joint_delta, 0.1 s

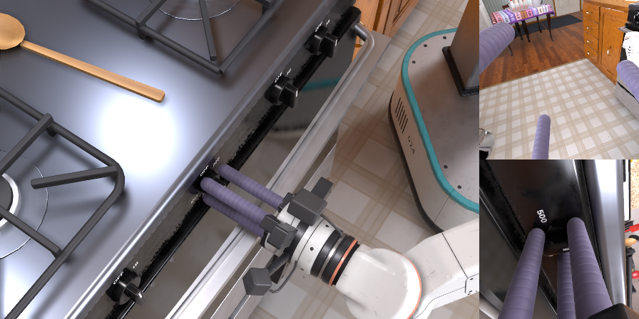R joints 77 -13 -83 93 23 -62 -1, 348 -736 841, -70 -72 0, 36 -35 87, 29. L joints 146 52 37 129 105 -20 22, 572 17 1043, 48 -87 -7, -87 -49 7, 116. Torso joints 545. Camera 728 -753 1622, -46 6 -88, 18 98 -3

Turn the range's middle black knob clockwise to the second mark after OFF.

R490498488503516507547471 L500500500500501500500500
